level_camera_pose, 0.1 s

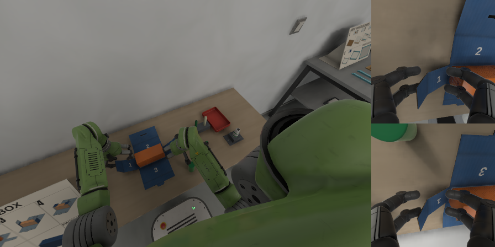R -52 704 309, -26 94 21, -87 -13 -47, 44, tips 18 -30 131, 18 30 131, -18 30 131, -18 -30 131. L -316 701 258, 16 99 -1, 89 -14 45, 44, tips 18 30 130, 18 -29 130, -18 -30 131, -18 30 130. Base. Camera 751, 0 83 56, 100 0 0
R487676327474594521413487453044t500500500i500500500m500500500r500500500 L421675315516599499589486545044t500500500i500500500m500500500r500500500 B500500500

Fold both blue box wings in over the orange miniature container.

R486675327472593524413486452044i500499500 L422674315516599498588486545044m500501499
